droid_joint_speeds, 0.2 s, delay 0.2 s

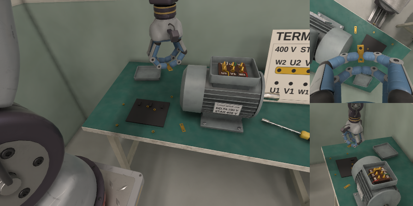R joints 14 21 121 0 38 -134, 698 -109 256, 0 0 -100, -51 86 0, 8, tips 18 -13 131, 18 11 131, -18 7 130, -18 -6 130. Torso joints 455. Base. Camera 225 -214 535, 70 23 -68, 25 -96 -7

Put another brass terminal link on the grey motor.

[0.13, 0.07, -0.16, 0.01, 0.10, 0.06, 1.00, 0.000, 0.000, 0.000, 0.000, 0.000, 0.000, 0.000, 0.000, 0.000, 0.000, 0.000, 0.000, 0.000, 0.000, 0.000, 0.00]
